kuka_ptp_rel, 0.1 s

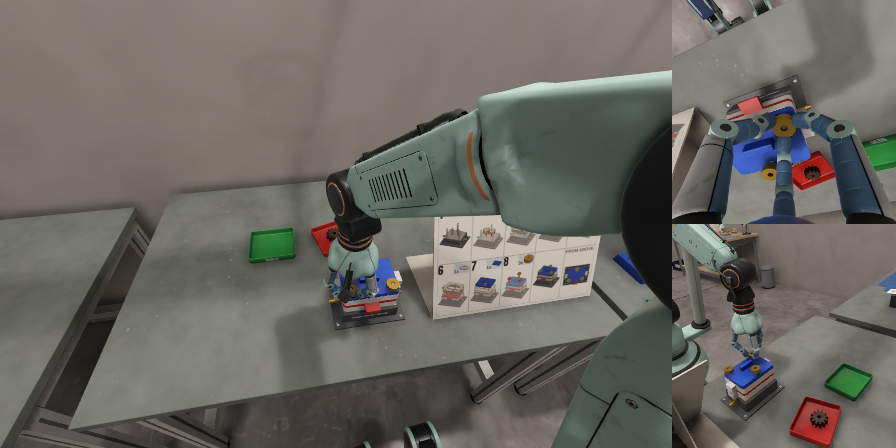R joints -12 0 120 -2 50 -20, 348 75 125, -1 0 -100, 84 55 0, 21, tips 0 -18 146, 16 9 146, -16 9 147. Torso joints 187. Base. Camera 56 188 619, 69 -19 -70, -27 -96 0

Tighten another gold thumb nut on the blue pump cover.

PTP_REL {A1 0.07, A2 -0.08, A3 0.10, A4 0.10, A5 -0.14, A6 11.59}
GRIP(6.0)
